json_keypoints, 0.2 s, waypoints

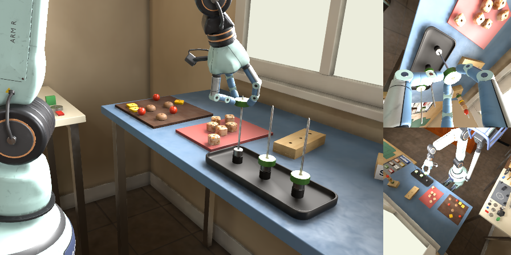R 436 6 175, 35 13 -93, 87 31 37, 34, tips 0 -16 133, 25 14 148, -25 15 147. Base. Camera 108 -740 405, 26 90 -35, 96 -27 3
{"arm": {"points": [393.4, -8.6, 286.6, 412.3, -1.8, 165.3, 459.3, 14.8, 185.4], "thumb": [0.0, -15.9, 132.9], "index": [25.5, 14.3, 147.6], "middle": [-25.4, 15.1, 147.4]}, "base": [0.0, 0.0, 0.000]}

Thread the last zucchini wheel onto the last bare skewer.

{"arm": {"points": [393.3, -8.5, 248.6, 418.7, 0.4, 130.0, 452.9, 12.5, 144.7], "thumb": [0.0, -16.0, 132.9], "index": [19.1, 13.3, 146.1], "middle": [-18.7, 14.5, 146.0]}}
